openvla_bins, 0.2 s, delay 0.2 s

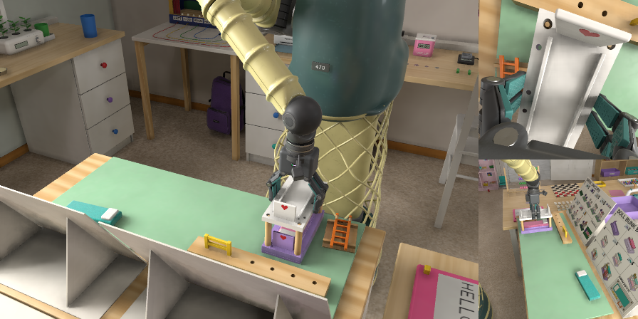R 140 100 1093, 1 85 53, -90 -22 37, 100. Camera 774, -1 -85 -52

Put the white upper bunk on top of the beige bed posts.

128 129 128 128 128 128 205
